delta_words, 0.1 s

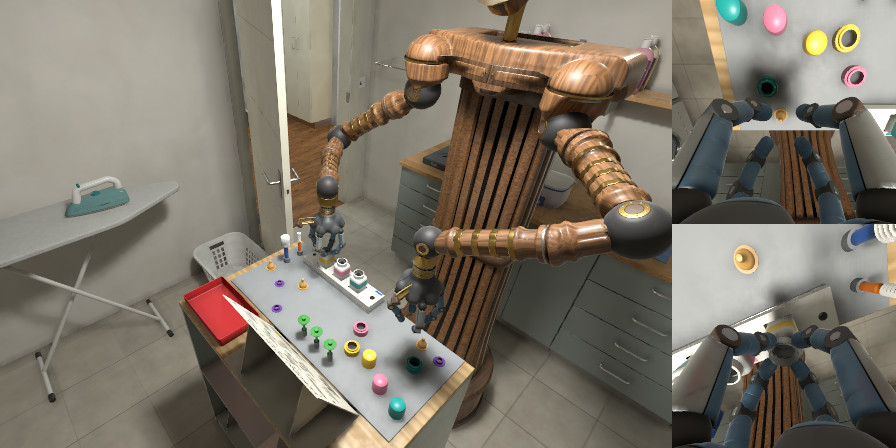R -17 940 1172, 0 100 0, 44 0 90, 34, tips 0 -27 177, 28 0 178, 0 26 178, -27 0 178. L 249 864 761, 0 100 0, -100 0 5, 50, tips 0 35 179, 35 0 179, 0 -35 179, -35 0 179. Base. Camera 1058, 1 57 82, 100 -2 0

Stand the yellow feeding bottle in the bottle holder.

R right 0 open 1t500499500i501500500m500501500r498500500 L right 0 open 1t500500500i500500500m500500500r500500500 B500500500
